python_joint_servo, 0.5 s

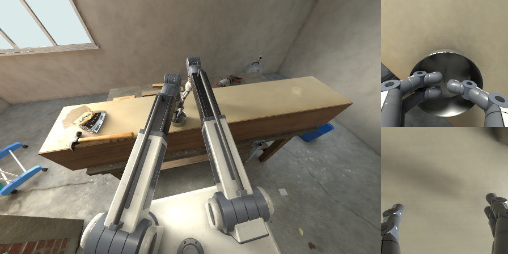R joints 0 102 227 0 -102 -90, 683 -170 281, 0 0 -100, 0 100 0, 126, tips 0 -75 146, 12 74 147, -12 74 147. L joints -23 104 140 0 -104 160, 551 -47 279, 0 0 -100, 72 -69 0, 6, tips 0 12 130, 12 -11 131, -12 -11 131. Torso joints 680. Camera 35 -16 844, 60 -13 -79, -21 -98 0
right.servo_j([0.000, 1.784, 0.227, 0.000, -1.785, -1.571])
right.gripper.move(0.126)
right.move_thumb(0.000, -0.075, 0.146)
right.move_index(0.012, 0.074, 0.147)
right.move_middle(-0.012, 0.074, 0.147)
left.servo_j([-0.408, 1.814, 0.140, 0.002, -1.809, 2.784])
left.gripper.move(0.006)
left.move_thumb(0.000, 0.012, 0.130)
left.move_index(0.012, -0.011, 0.131)
left.move_middle(-0.012, -0.011, 0.131)
torso.move(0.680)

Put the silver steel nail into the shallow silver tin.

left.servo_j([-0.408, 1.829, 0.141, 0.002, -1.824, 2.785])
left.gripper.move(0.007)
